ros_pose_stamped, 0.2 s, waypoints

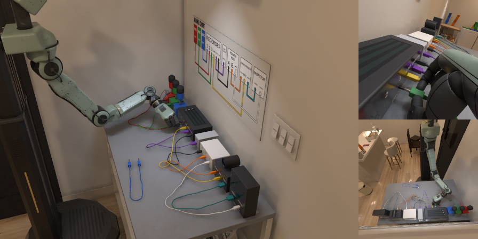R 716 30 828, 42 -19 -89, 6 -97 24, 3, tips 23 40 128, 24 69 131, 8 55 75, -13 52 67. Base. Camera 211 -1566 1894, 26 81 -52, 95 -32 -1
pose: {position: {x: 0.7155, y: 0.0303, z: 0.8282}, orientation: {x: 0.970, y: 0.056, z: 0.208, w: 0.112}}
gripper: {position: 0.0029}
thumb: {thumb_x: 0.0233, thumb_y: 0.0396, thumb_z: 0.1285}
index: {index_x: 0.0243, index_y: 0.0686, index_z: 0.1312}
middle: {middle_x: 0.0078, middle_y: 0.0546, middle_z: 0.0752}
ring: {ring_x: -0.0135, ring_y: 0.0520, ring_z: 0.0669}
base: {forward: 0.0000, left: 0.0000, turn_left: 0.000}

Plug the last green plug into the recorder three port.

pose: {position: {x: 0.7199, y: 0.0309, z: 0.8282}, orientation: {x: 0.970, y: 0.056, z: 0.208, w: 0.111}}
gripper: {position: 0.0000}
thumb: {thumb_x: 0.0247, thumb_y: 0.0485, thumb_z: 0.1245}
index: {index_x: 0.0254, index_y: 0.0615, index_z: 0.1279}
middle: {middle_x: 0.0079, middle_y: 0.0546, middle_z: 0.0751}
ring: {ring_x: -0.0135, ring_y: 0.0521, ring_z: 0.0668}
base: {forward: 0.0003, left: 0.0000, turn_left: 0.001}
